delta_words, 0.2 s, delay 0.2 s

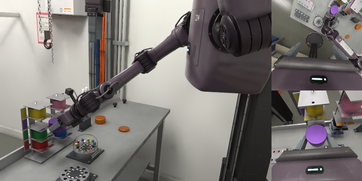R -302 446 906, -70 64 31, 40 0 91, 66. L -124 60 769, 0 100 0, 1 0 100, 110. Base. Camera 1424, 2 29 96, 100 -6 0

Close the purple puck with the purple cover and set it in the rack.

R left 50 down 5 away 21 tipaway 0 close 10 L left 1 B500500500
